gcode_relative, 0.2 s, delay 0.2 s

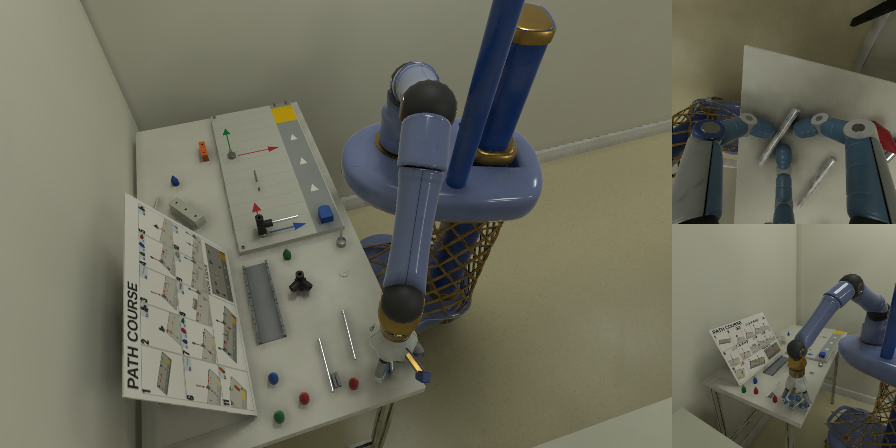R 107 562 0, 0 0 -100, 100 6 0, 24, tips 0 -20 133, 18 10 133, -18 10 133. Base. Camera 193 917 868, 4 -64 -77, -100 -5 -1

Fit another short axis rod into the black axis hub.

G91 G1 X0.0 Y0.0 Z0.0 A0.0 B0.0 C0.0 S13.0
M100 (thumb) 0.0 2.0 0.0
M100 (index) -2.5 -1.3 0.1
M100 (middle) 2.0 0.0 0.0
